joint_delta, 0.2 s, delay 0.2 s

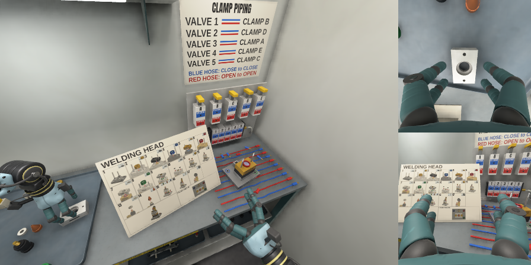R joints -38 37 -22 135 11 9 91, 356 -64 1011, 77 64 7, 64 -77 0, 112, tips 19 -66 131, 19 66 131, -19 66 131, -19 -66 131. L joints 72 108 -97 105 -92 66 40, 292 548 913, 0 1 -100, 74 67 1, 64, tips 19 41 131, 19 -40 131, -19 -40 131, -19 40 131. Torso joints 757. Base. Camera 136 15 1470, 77 12 -62, 16 -99 0

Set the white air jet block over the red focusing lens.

Rt500500500i500500500m500500500r500500500 L482475473480494454507501t500500500i500500500m500500500r500500500 B500500500
